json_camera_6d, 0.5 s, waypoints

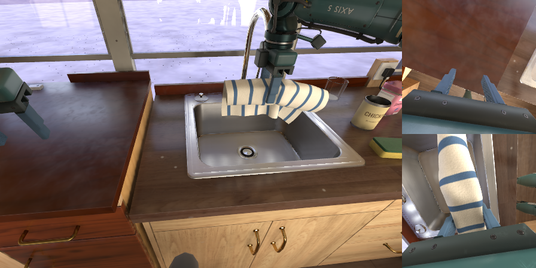R 179 -111 506, 0 78 63, 9 63 -77, 51. L -329 1 338, -7 61 79, 97 -16 21, 60. Base. Camera 1327, 0 -78 -63
{"right": {"position": [0.179, -0.111, 0.506], "rotation": [0.996, -0.057, 0.065, 0.087, 0.629, -0.773], "gripper": 0.051}, "left": {"position": [-0.329, 0.001, 0.338], "rotation": [-0.251, -0.780, 0.573, 0.966, -0.160, 0.205], "gripper": 0.060}, "base": [0.000, 0.000, 0.000]}

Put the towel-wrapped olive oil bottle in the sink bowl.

{"right": {"position": [0.178, -0.112, 0.504], "rotation": [0.996, -0.059, 0.064, 0.087, 0.630, -0.772], "gripper": 0.041}, "left": {"position": [-0.330, 0.002, 0.337], "rotation": [-0.251, -0.780, 0.573, 0.966, -0.161, 0.204], "gripper": 0.060}, "base": [0.000, 0.001, 0.000]}
